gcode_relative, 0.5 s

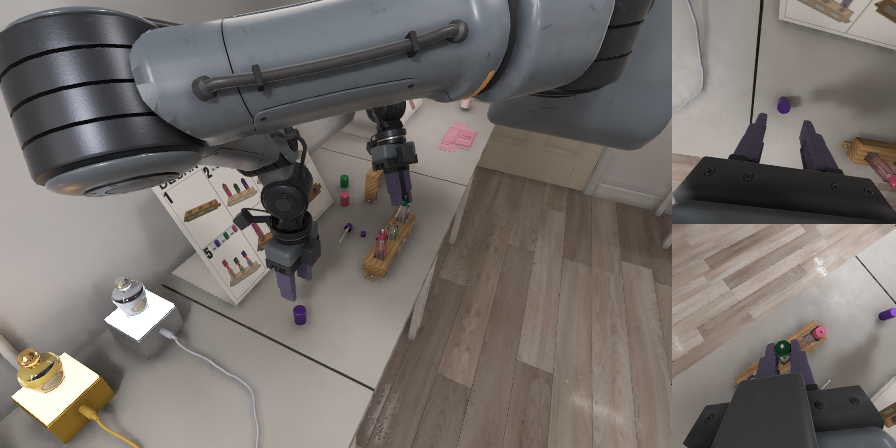R 231 -53 944, -42 39 -82, 46 87 19, 20. L 323 246 913, 0 0 -100, 1 -100 0, 46. Camera 46 624 1440, 35 -68 -64, -89 -46 0

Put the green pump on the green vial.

T1 G91 G1 X16.4 Y-1.6 Z-9.4 A-3.2 B12.8 C-10.6 S14.1
